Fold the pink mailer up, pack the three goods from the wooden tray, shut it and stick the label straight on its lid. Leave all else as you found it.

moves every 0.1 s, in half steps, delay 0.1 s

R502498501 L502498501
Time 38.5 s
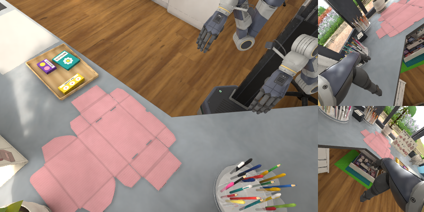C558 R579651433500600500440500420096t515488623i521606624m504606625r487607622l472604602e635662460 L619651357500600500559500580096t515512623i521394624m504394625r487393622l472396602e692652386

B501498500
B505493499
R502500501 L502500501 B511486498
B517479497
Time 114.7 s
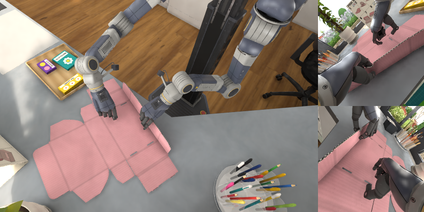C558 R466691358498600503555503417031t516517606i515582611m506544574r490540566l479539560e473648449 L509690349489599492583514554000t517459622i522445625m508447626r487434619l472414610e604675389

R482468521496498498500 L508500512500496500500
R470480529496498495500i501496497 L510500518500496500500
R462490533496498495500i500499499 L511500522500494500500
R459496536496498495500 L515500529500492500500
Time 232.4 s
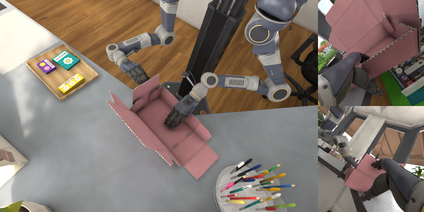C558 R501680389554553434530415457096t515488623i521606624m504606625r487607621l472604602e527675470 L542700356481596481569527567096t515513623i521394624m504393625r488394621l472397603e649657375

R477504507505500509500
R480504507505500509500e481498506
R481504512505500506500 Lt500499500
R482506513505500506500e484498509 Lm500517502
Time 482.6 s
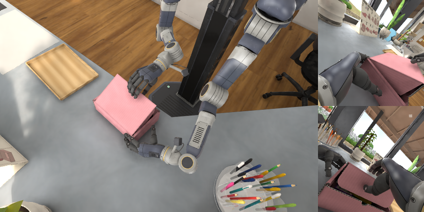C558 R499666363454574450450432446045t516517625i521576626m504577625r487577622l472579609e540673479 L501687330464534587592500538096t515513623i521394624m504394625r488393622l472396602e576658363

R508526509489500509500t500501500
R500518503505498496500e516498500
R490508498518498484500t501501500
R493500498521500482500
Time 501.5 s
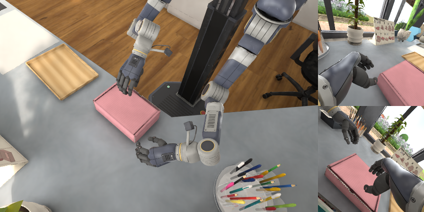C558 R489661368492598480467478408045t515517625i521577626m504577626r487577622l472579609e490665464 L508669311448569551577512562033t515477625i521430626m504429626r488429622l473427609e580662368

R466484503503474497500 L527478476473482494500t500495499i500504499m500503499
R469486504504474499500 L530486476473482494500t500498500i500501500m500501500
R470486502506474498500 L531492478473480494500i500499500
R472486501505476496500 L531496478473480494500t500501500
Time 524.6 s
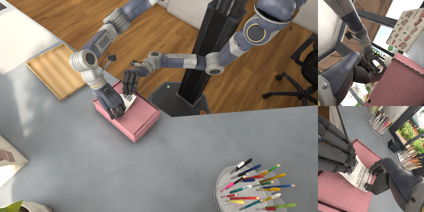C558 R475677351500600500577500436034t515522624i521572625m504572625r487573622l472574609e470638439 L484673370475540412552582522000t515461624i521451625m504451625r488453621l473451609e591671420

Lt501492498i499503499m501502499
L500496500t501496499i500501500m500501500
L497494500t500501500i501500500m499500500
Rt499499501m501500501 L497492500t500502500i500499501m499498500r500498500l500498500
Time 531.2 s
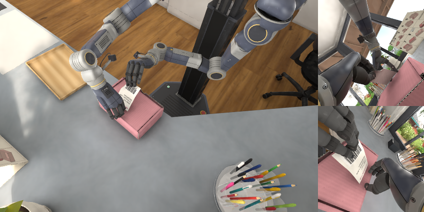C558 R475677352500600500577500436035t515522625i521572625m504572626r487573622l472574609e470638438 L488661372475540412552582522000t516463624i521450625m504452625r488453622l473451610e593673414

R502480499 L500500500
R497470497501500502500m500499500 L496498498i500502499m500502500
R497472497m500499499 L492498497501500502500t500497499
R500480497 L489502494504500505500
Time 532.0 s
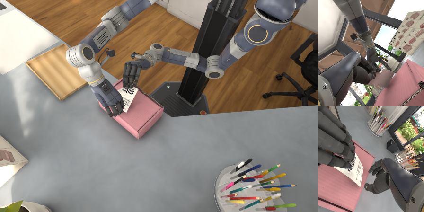C558 R474670351499600501577501436035t515522625i521572625m504572625r487573622l472574609e469635437 L485662371474541413550583524000t515462624i521451625m504453625r488453622l473451610e590672415

L504510502t501495499i500504499
R503500500 L505510503
L508510506t501494499
L509512508
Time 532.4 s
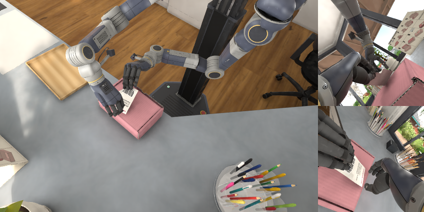C558 R474670351499600501577501436035t515522625i521572625m504572625r487573622l472574609e469635437 L486665371474541413550583524000t515462624i521451625m504454625r488453622l473451610e591672414

L509514508t501493498
L508514509i500504499
L507512508
L505512506i499504498
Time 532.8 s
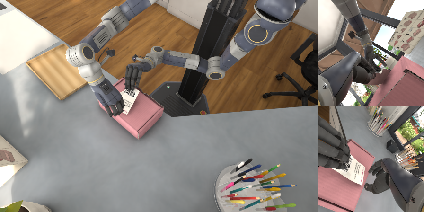C558 R474670351499600501577501436035t515522625i521572625m504572625r487573622l472574609e469635437 L487668373474541413550583524000t515462624i521452625m504454625r488453622l473451610e593673414

L504514505t501492497
L505514503m501502499
L505512503i500502499
L505512506
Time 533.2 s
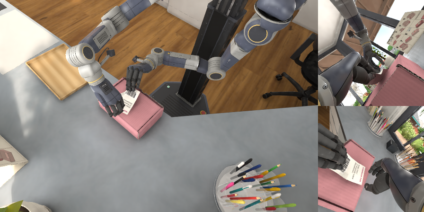C558 R474670351499600501577501436035t515522625i521572625m504572625r487573622l472574609e469635437 L487671373474541413550583524000t515462624i520453624m504454625r488453622l473451610e593673413

L505510503t502491497m500502499
hold
L503500500
hold
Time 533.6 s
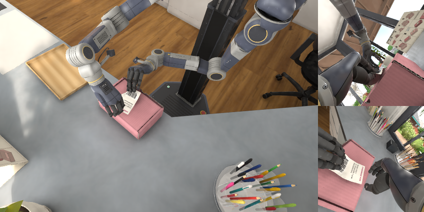C558 R474670351499600501577501436035t515522625i521572625m504572625r487573622l472574609e469635437 L488672374474541413550583524000t515462624i521453624m504454625r488453622l473451610e593673413

hold
L502488499
L500476497
L499472498
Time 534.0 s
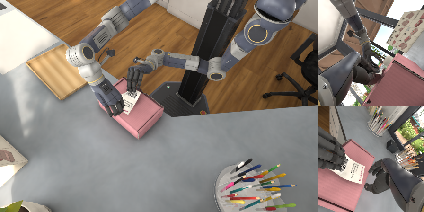C558 R474670351499600501577501436035t515522625i521572625m504572625r487573622l472574609e469635437 L488670374474541413550583524000t515462624i521453624m504454625r488453622l473451610e593673413

L499472498501502502500
L499474496500506500500
L501474492498510501500
L502474490498512501500
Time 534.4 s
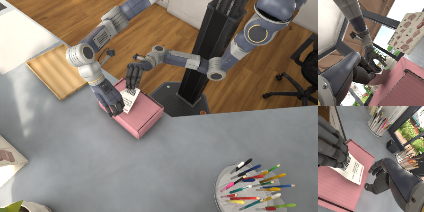C558 R474670351499600501577501436035t515522625i521572625m504572625r487573622l472574609e469635437 L487665373471541414551583523000t515462624i521453624m504454625r488453622l473451610e594673412

L503476492500514500500
L503478495500516500500
L505482496498516501500
L505484496498514501500
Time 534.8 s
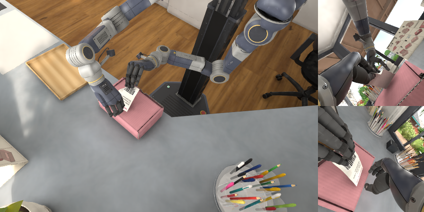C558 R474670351499600501577501436035t515522625i521572625m504572625r487573622l472574609e469635437 L487660371462541417553583517000t515462624i521453624m504454625r488453622l473451610e599674408

L504486499500514500500
L504492499500510500500
L503494500501506502500
L503496500501504502500
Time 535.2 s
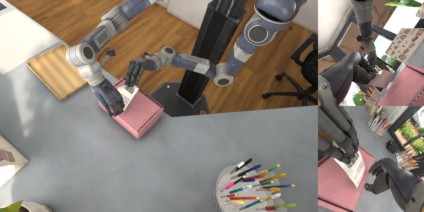C558 R474670351499600501577501436035t515522625i521572625m504572625r487573622l472574609e469635437 L487658371454541421554583512000t515462624i521453624m504454625r488453622l473451610e602675406

hold
hold
L500506497
L499512493500502500500t503490497i500501500
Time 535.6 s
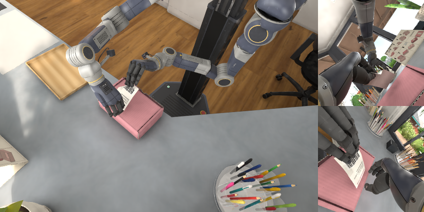C558 R474670351499600501577501436035t515522625i521572625m504572625r487573622l472574609e469635437 L487658371453541422554583512000t515462624i521453624m504454625r488453622l473451610e602675406

L498512491
L499512493
L500512494
L502512499t502492498i499505498
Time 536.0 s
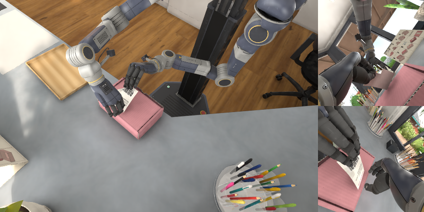C558 R474670351499600501577501436035t515522625i521572625m504572625r487573622l472574609e469635437 L486661369453541422554583511000t516461624i521451625m504454625r488453622l473451610e603675405

L504512505
L508512509
L509512511
L509512508i500503499
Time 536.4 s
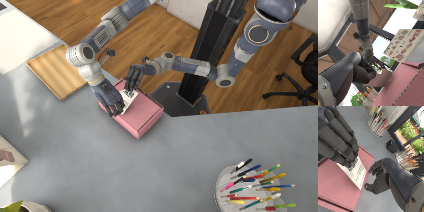C558 R474670351499600501577501436035t515522625i521572625m504572625r487573622l472574609e469635437 L487664370453541422554583511000t515461624i521452625m504454625r488453622l473451610e604675404

L509512508
L507514508
L507514508
L507514508
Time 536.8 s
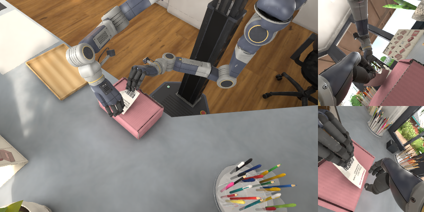C558 R474670351499600501577501436035t515522625i521572625m504572625r487573622l472574609e469635437 L488667372453541422554583511000t516461624i521451625m504454625r488453622l473451610e605675403

L505514506
L505512506
L505512506
L504512505
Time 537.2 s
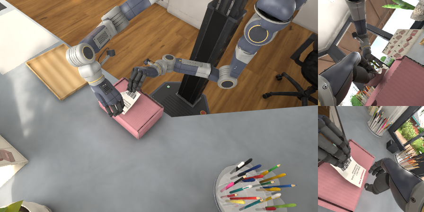C558 R474670351499600501577501436035t515522625i521572625m504572625r487573622l472574609e469635437 L489670373453541422554583511000t516461624i521451625m504454625r488453622l473451610e606675403

L503508503
hold
hold
hold
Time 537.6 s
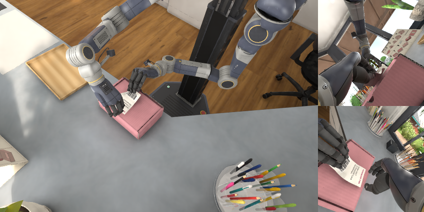C558 R474670351499600501577501436035t515522625i521572625m504572625r487573622l472574609e469635437 L489672373453541422554583511000t516461624i521451625m504454625r488453622l473451610e606675403

L501500502497502497500
L504500502495504494500
L505498503493504492500
L505498503493504492500
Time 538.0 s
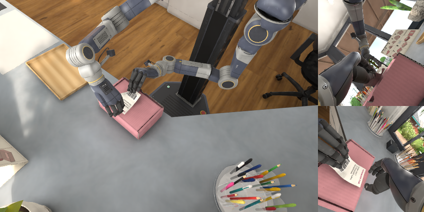C558 R474670351499600501577501436035t515522625i521572625m504572625r487573622l472574609e469635437 L489672373453541422557582508000t516461624i521451625m504454625r488453622l473451610e607675402

L505500503493504492500
L507500502495506494500
L506498500496504495500
L504500499496502498500
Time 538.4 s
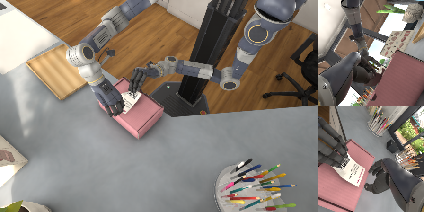C558 R474670351499600501577501436035t515522625i521572625m504572625r487573622l472574609e469635437 L490672374452540422561579502000t516461624i521451625m504454625r488453622l473451610e610675400

hold
hold
L501498502
hold
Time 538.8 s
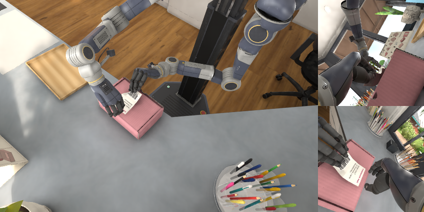C558 R474670351499600501577501436035t515522625i521572625m504572625r487573622l472574609e469635437 L490672374452539422562579501000t516461624i521451625m504454625r488453622l473451610e610675400

hold
hold
R509500508499500498500
R516504515 L501500502500502500500
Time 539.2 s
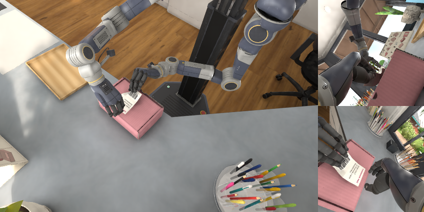C558 R474670351499600501577501436035t515522625i521572625m504572625r487573622l472574609e469636438 L490672374452539422562579501000t516461624i521451625m504454625r488453622l473451610e610675400

R516504518 L500500503500504500500
R515504517 L500500503500504500500
R516506515 L498500501
R515510514 L498500501500502500500
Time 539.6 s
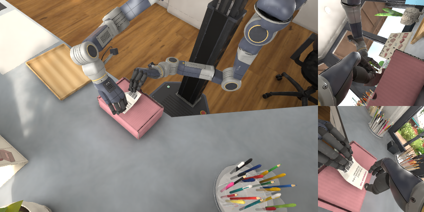C558 R478672355500600500577500436035t515522625i521572625m504572625r487573622l472574609e470639441 L490672374450539423562578499000t516461624i521451625m504454625r488453622l473451610e610675400

R512512514499500498500
R511512512
R507508508
hold
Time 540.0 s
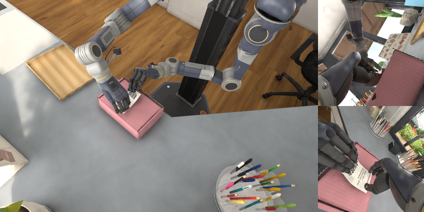C558 R480674357501600500577499436035t515522625i521572625m504572625r487573622l472574609e471642444 L490672374449539423562578499000t516461624i521451625m504454625r488453622l473451610e610675400

hold
hold
R501504502
R501510502
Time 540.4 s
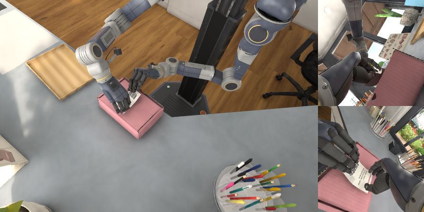C558 R480674357501600500577499436035t515522625i521572625m504572625r487573622l472574609e471642444 L490672374449539423562578499000t516461624i521451625m504454625r488453622l473451610e610675400

R503512500
R503512500
R503512500
R501512502t500500499
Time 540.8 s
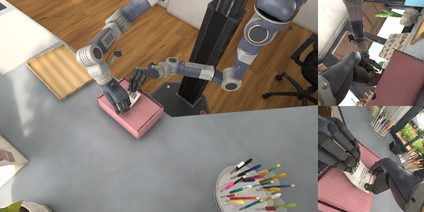C558 R480677357501600500577499436035t515522625i521572625m504572625r487573622l472574609e471643444 L490672374449539423562578499000t516461624i521451625m504454625r488453622l473451610e610675400

R501514502
R501512502
hold
R501512502
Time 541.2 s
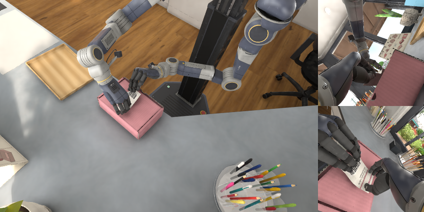C558 R480677357500600499577499436035t515521624i521571625m504572625r487573622l472574609e472643444 L490672374449539423562578499000t516461624i521451625m504454625r488453622l473451610e610675400

Rt500505500i500497500m500499500
Rt500509499i500495499m500498500
R501514502t501511499i500494499
Rt500510499i500496499m500498500
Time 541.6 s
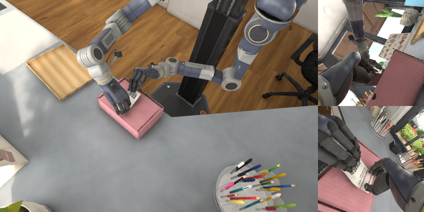C558 R479677357500600500577500436031t515523624i521567625m504571625r487573622l472574609e472643444 L490672374449539423562578499000t516461624i521451625m504454625r488453622l473451610e610675400

R503512500t500507499i500501500m500499500
Rt500504499i500503500
Rt500502500m500501501
Rt500501500i500502500
